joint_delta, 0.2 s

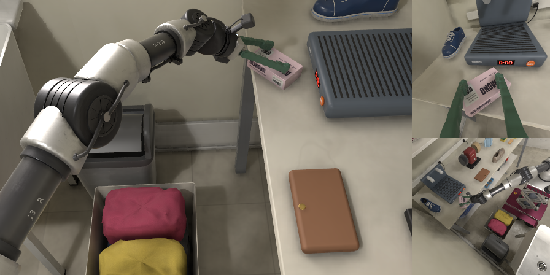R joints -67 75 -20 37 -40 34 76, 591 707 931, 78 27 -56, 33 -95 0, 69. Torso joints 180. Camera 387 -91 1708, 2 59 -81, 100 -5 0

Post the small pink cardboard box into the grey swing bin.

R484471468588480423531499
